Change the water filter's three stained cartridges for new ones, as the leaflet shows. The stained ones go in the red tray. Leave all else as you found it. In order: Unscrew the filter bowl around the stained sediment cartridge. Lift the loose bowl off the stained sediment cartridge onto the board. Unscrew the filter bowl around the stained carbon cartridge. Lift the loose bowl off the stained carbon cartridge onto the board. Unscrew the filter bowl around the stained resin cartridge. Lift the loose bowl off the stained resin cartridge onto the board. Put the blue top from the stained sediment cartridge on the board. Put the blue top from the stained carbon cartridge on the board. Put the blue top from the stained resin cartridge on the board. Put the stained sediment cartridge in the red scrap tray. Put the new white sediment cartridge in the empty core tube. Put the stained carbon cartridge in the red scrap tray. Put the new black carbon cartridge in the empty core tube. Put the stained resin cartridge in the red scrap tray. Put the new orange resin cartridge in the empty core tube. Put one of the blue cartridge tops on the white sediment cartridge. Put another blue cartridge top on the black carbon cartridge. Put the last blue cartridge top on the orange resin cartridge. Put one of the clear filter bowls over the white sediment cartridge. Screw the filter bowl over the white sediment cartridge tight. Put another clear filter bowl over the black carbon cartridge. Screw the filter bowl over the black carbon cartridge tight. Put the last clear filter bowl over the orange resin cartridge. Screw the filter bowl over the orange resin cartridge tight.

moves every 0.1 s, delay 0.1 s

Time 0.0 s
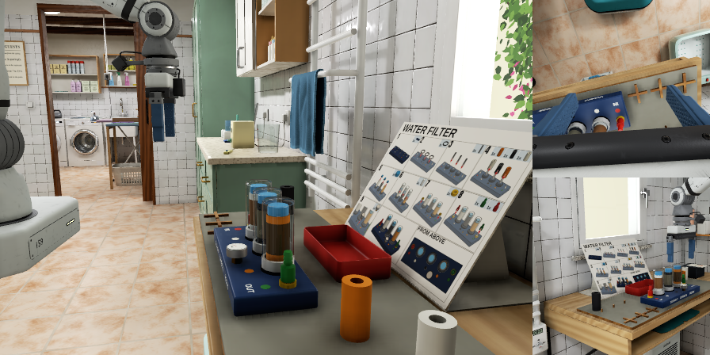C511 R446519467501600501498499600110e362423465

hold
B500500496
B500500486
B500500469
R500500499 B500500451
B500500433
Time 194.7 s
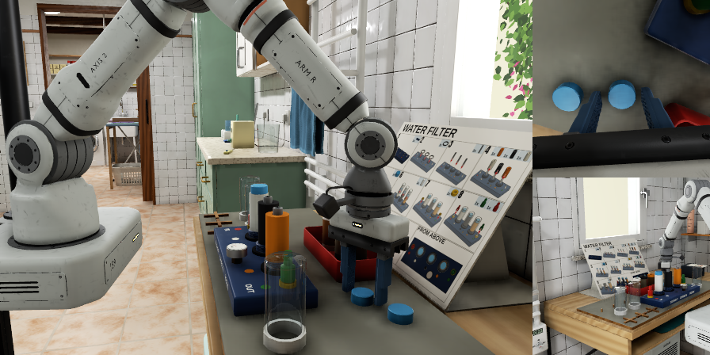C511 R537574395500600501437499578049e472454414

hold
hold
R500500500500500500474
hold
hold
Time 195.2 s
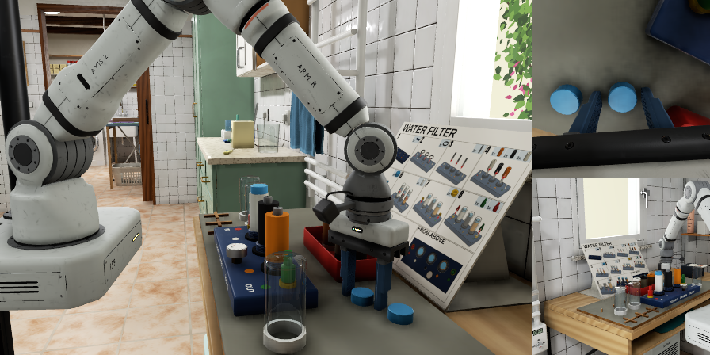C511 R537575395500600501437499578045e473455414

hold
hold
hold
R500494500
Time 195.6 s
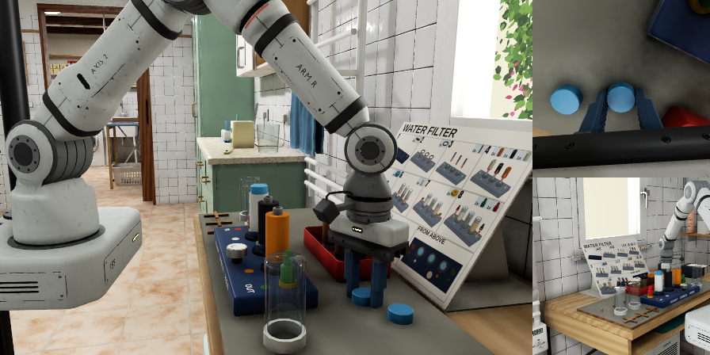C511 R537575395500600501437499578033e473455414

R501484500
R502477499
R501475500
R501481500
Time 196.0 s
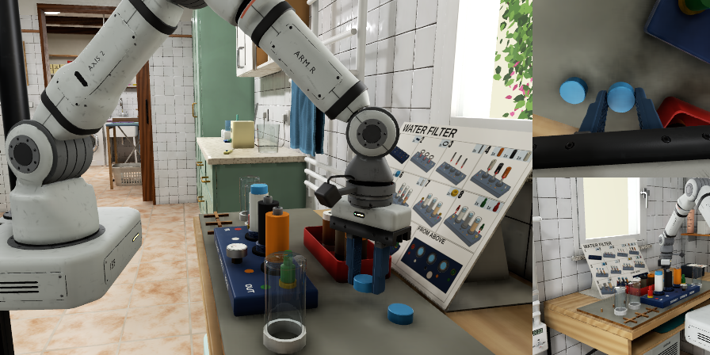C511 R537568395500600501437499578033e470452415

hold
hold
R500500500
hold
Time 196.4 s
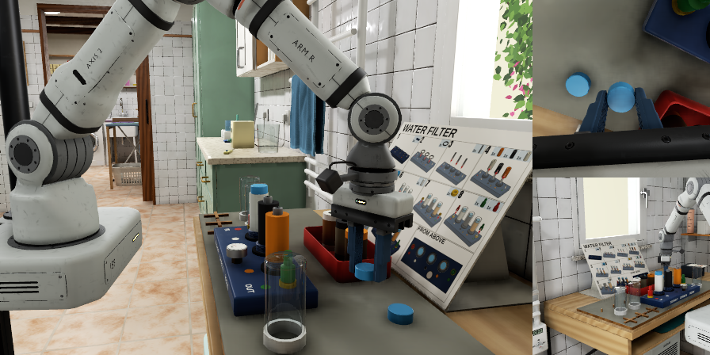C511 R538564395500600501437499578033e468450416

hold
R497488503502499498500
R492475507503497496500
R482465514505496494500
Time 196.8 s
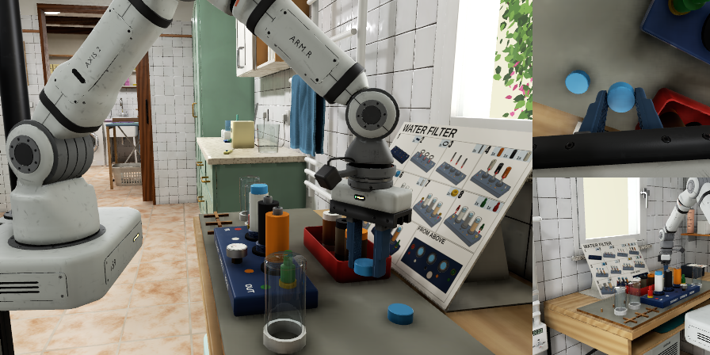C511 R537561396502600503436499577033e467449416

R473464521507495493500
R468467526508494492500
R466471530509494492500
R464473533509494492500
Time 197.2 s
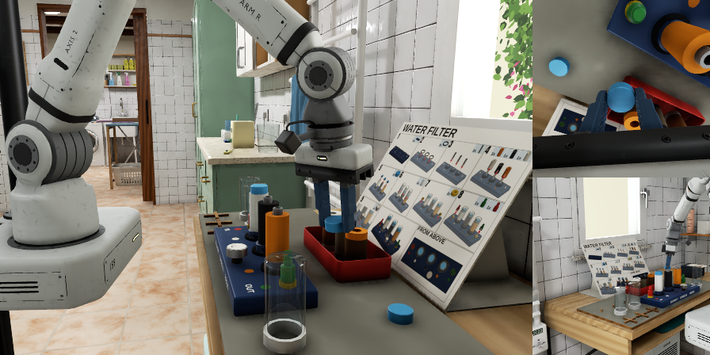C511 R523546406514598515429499571033e446434421

R463474534509494493500
R462476534509494493500
R464480533510494493500
R468489528508495495500
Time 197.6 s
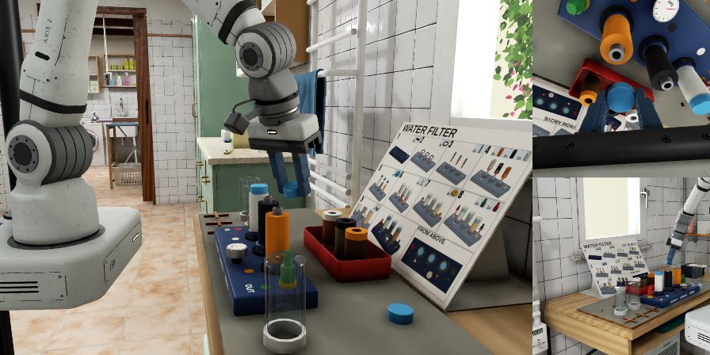C511 R508536420523593529423499564033e425426428

R475498522506496497500
R484509514
R492515506
R497512501
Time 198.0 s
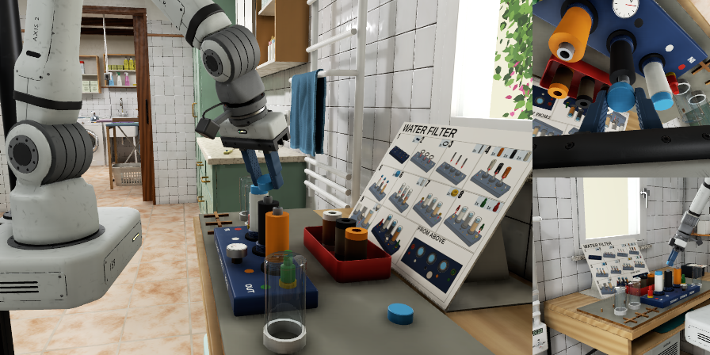C511 R500537427524591535421498562033e420424429

hold
hold
R500500500
hold
R500503501
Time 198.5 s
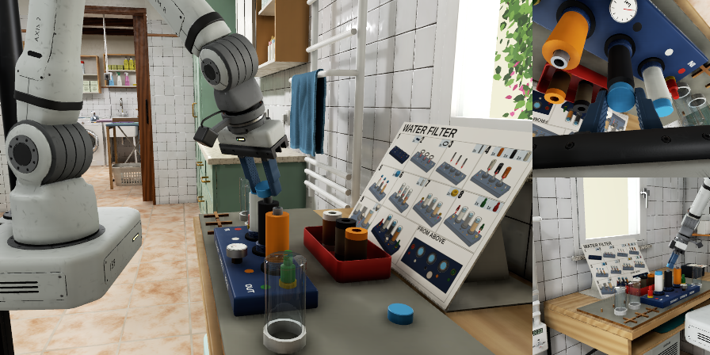C511 R500539427524591535421498562033e421425429

R501505503
R503505504
R503502505499500500500
R502501504494500504500
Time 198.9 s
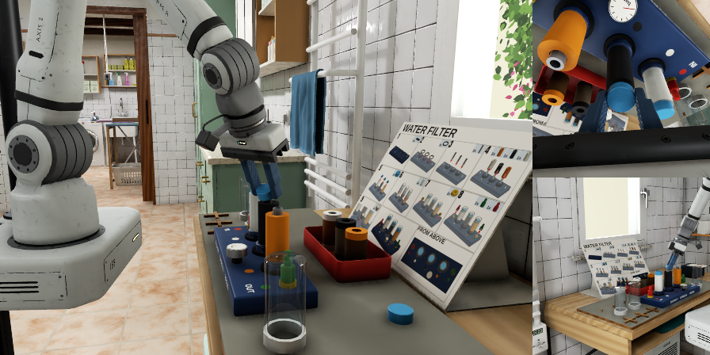C511 R500541428524591534421498562033e423425429

R500501503488500509500
R500503501485499511500
R500503500485500511500
R499503499485500512500
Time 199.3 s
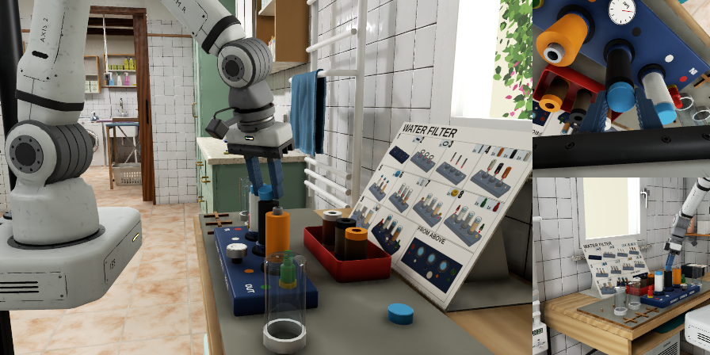C511 R501542429512598518421499561033e426425432

R499503499485500511500
R500502499490500507500
R500500499
hold
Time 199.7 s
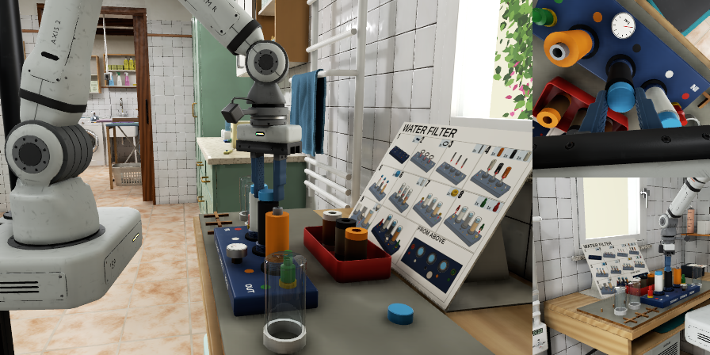C511 R501543429500600501421499562033e430427433

hold
R500503501
R499505501
hold
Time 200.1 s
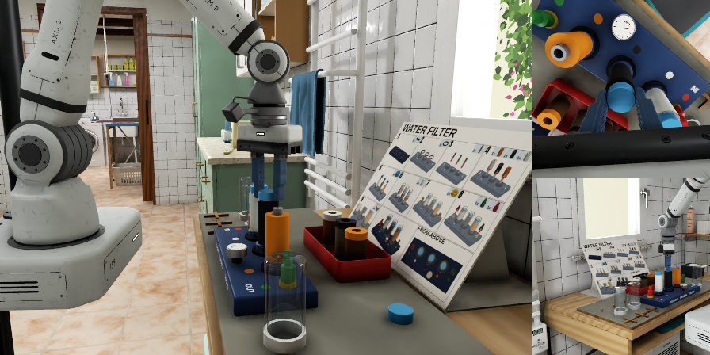C511 R501543429500600501421499562033e431427433

R500501500
hold
hold
hold
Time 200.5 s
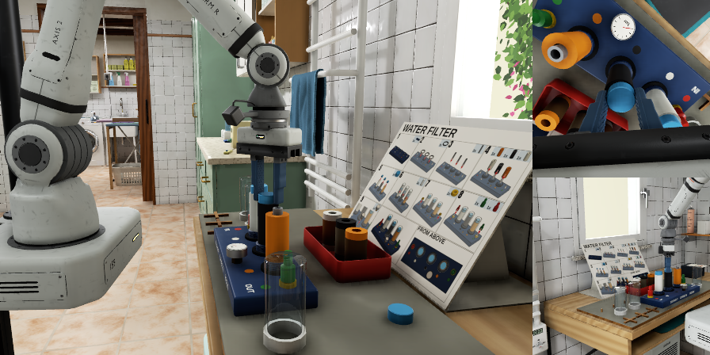C511 R501544429500600501421499562033e431427433

R499500500500500500516
hold
R500500500
hold
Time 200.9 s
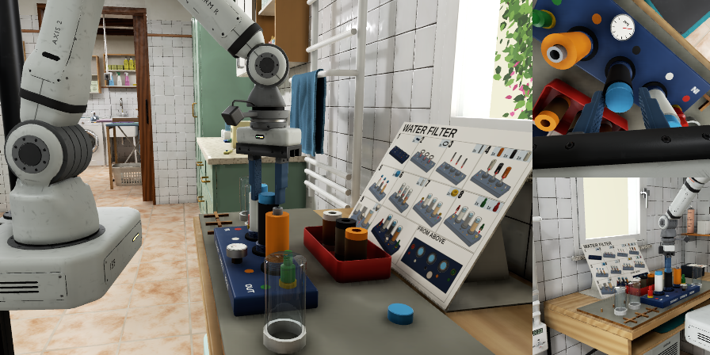C511 R500544429500600501421499562047e431427433

R500498500
R500488499500501500500
R501477498500502500500
R506474493500504500500
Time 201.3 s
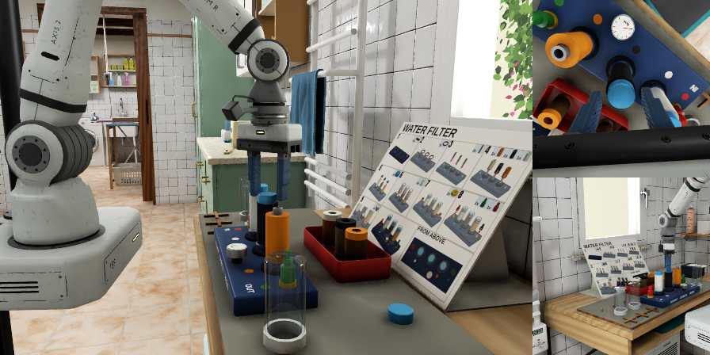C511 R501541429500600501422499562049e430426433

R513479487500505500500
R522491478500505500500
R528502471500504500500
R531512466500505500500
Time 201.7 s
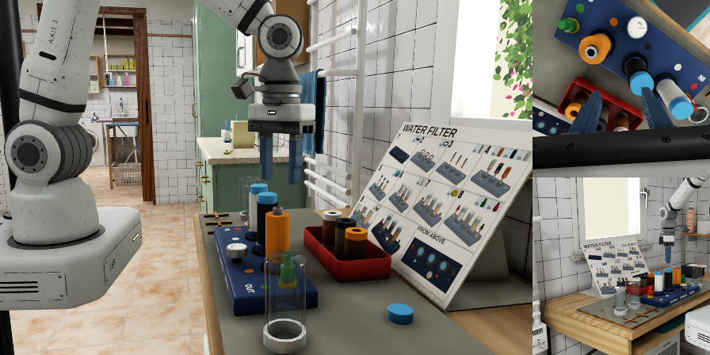C511 R509534420500600502427499568049e433427431

R533518465500505500500
R534522466500505500500
R535523466499505500500
R534524467499505499500
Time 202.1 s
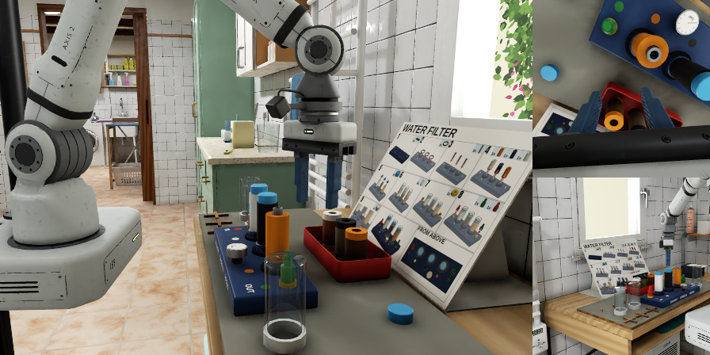C511 R524543405499600502432498573049e449435424

R532524468500504499500
R531525467500504499500
R532526467499505500500
R530528468499505500500
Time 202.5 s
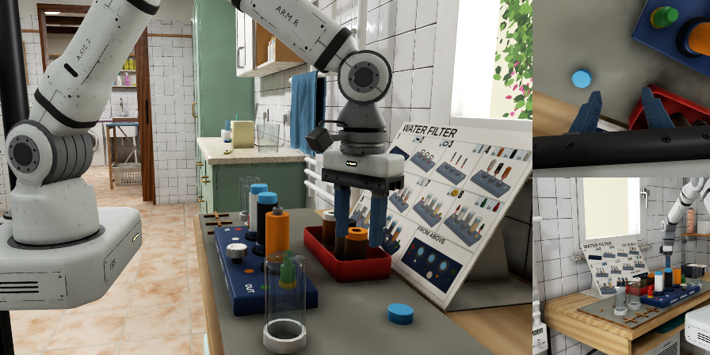C511 R537554392500600502437498578049e464446415

R528530471500505499500
R521530479500504499500
R513526488499503499500
R506515495
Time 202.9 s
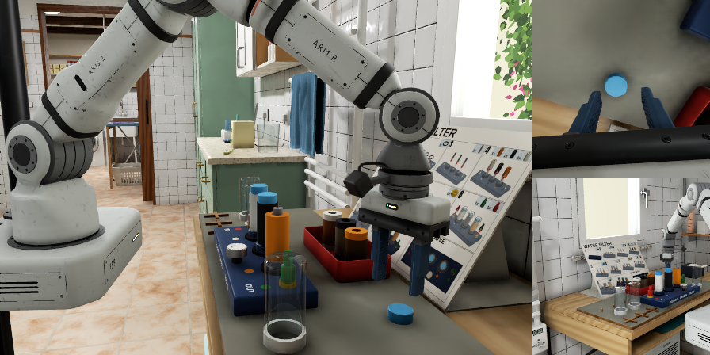C511 R546566382500600502442499581049e474458409

hold
R500500500
hold
R500501500
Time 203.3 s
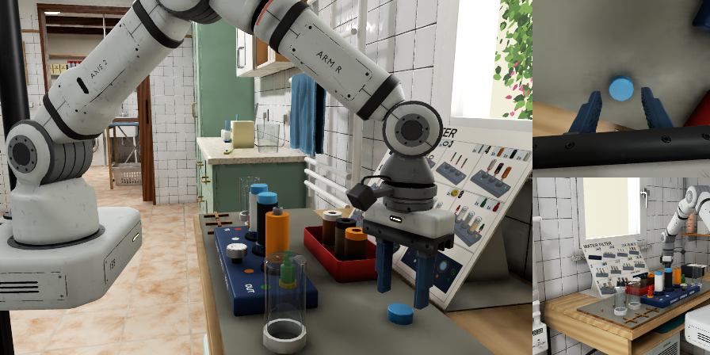C511 R547567382500600501442499582049e475459409

R500508500
R500516500
R500517500
R500513500
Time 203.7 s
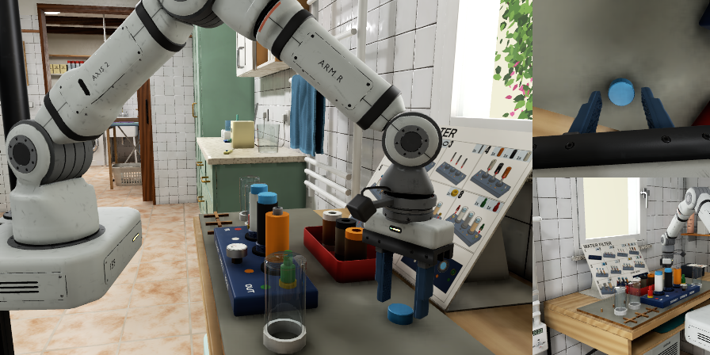C511 R547573382500600501442499582049e477461408

R500507500
hold
hold
R500499500500500500473
hold
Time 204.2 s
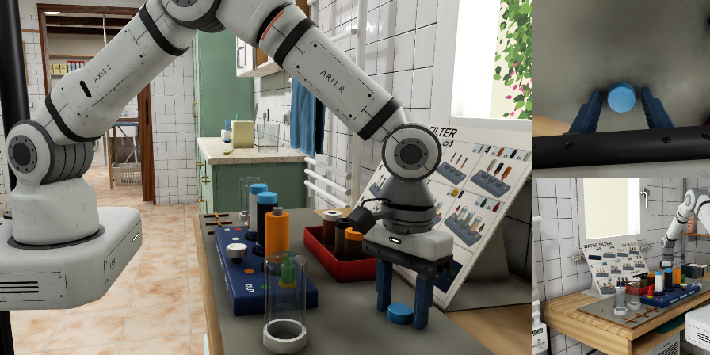C511 R547574382500600501442499582049e477462408

hold
hold
hold
hold
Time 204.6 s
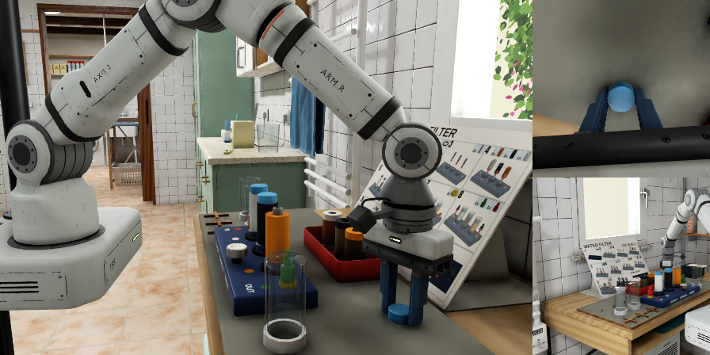C511 R547574382500600501442499582033e477462408

R499498500
R499490499
R500481499
R501475500
R501477500
